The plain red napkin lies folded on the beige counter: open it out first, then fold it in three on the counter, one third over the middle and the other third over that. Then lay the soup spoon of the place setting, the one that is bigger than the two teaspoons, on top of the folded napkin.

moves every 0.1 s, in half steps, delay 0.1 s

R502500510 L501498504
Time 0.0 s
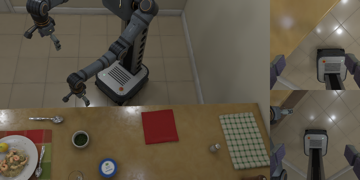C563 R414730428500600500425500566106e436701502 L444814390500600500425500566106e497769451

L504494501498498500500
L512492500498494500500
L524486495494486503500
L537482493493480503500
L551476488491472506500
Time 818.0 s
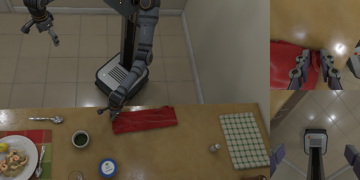C563 R414722428500600500425500566106e436692502 L492816367491599495455500589021e535768442

L480496545
L481494538
L487486529
L492476520
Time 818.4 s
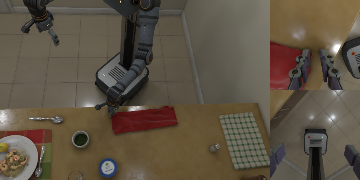C563 R414722428500600500425500566106e436692502 L489816373491599495455500589021e536771445

L494464513
L498454509
L501452504
L502454502
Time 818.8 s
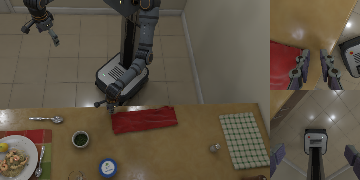C563 R414722428500600500425500566106e436692502 L488811375490599495455500589021e536772446

L506458497
L507458495
L510460490
L514462487
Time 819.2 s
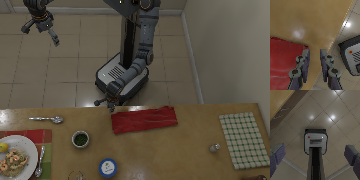C563 R414722428500600500425500566106e436692502 L489805374490599495455500589021e536770444

L515466485
L515468485
L512474488
L510480490
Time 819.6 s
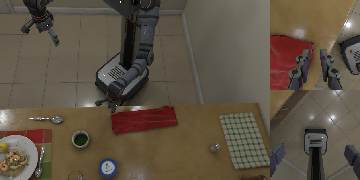C563 R414722428500600500425500566106e436692502 L491800371490599496455500590021e537767441

L507486495
hold
hold
hold
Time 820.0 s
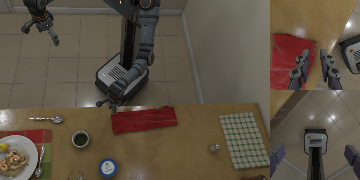C563 R414722428500600500425500566106e436692502 L492799370490599496455500589021e537766440

hold
L497494505500494502520
L494490503501490504500
L488484502502480508500
L482478501502474510500
L476474501502464512500
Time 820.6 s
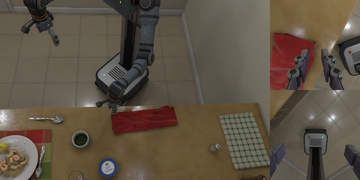C563 R414722428500600500425500566106e436692502 L491798370489599496452499588032e537765440

L470470502503460514500
L465468501503456516500
L464468501503454516500
L462468501503452516500
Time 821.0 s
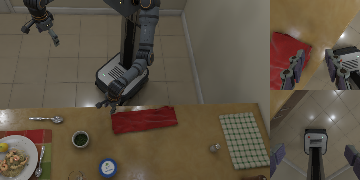C563 R414722428500600500425500566106e436692502 L487794369484599494436494577041e536765439

L462468501505452515500
L462468501505452515500
L459468500503454516500
L459468500503454516500
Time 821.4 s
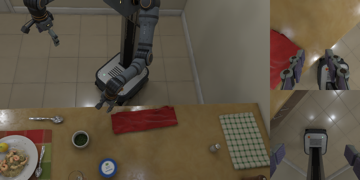C563 R414722428500600500425500566106e436692502 L482790369478597492420487558041e534764439

L457470500503454516500
L457470500503452516500
L457470500503452518500
L455470500508454519500
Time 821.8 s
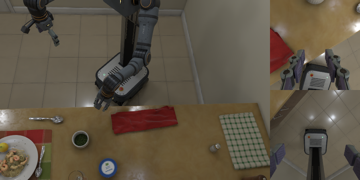C563 R414722428500600500425500566106e436692502 L475786368473595487409479537041e531764439

L455470499512456520500
L453470499514458522500
L451470501516460521500
L449470502516460521500
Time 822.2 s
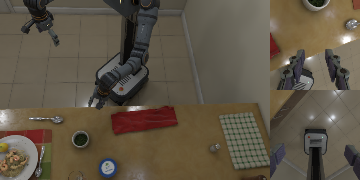C563 R414722428500600500425500566106e436692502 L469781368467593485406469513041e528763439

L447468502519460523500
L445470502519460523500
L445470502519460523500
L445472502519460523500
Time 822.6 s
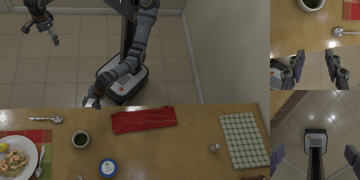C563 R414722428500600500425500566106e436692502 L461777368459590486410458490041e523761438

L443470501517458523500
L443472503517458523500
L443472501517458523500
L441472501517460523500
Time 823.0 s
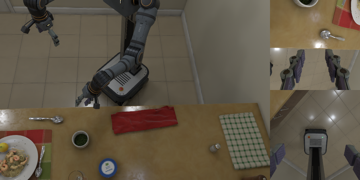C563 R414722428500600500425500566106e436692502 L452774367452587485420450467041e519759438

L441474501519460523500
L443474501519460523500
L443474501519460523500
L443474499517460523500
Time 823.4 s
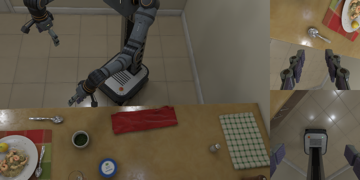C563 R414722428500600500425500566106e436692502 L444770367446582482435446447041e515758439

L441476499517460523500
L441476499519460523500
L441476499523462522500
L441478501527466523500
